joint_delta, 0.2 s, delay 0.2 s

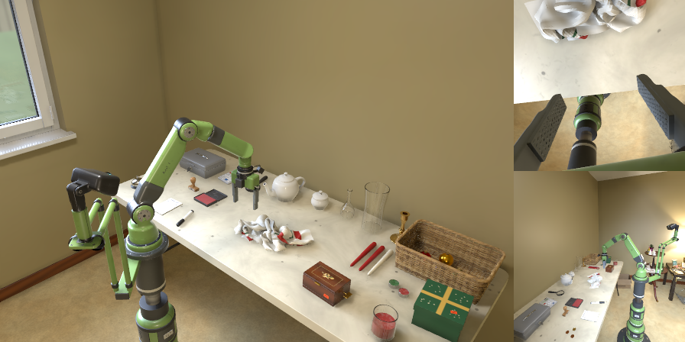R joints -29 31 95 -17 64 -41, 374 204 237, 0 0 -100, 79 -61 0, 91. Camera 363 -1301 1153, 3 89 -45, 100 -4 0

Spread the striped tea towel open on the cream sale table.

R451543451495511739469
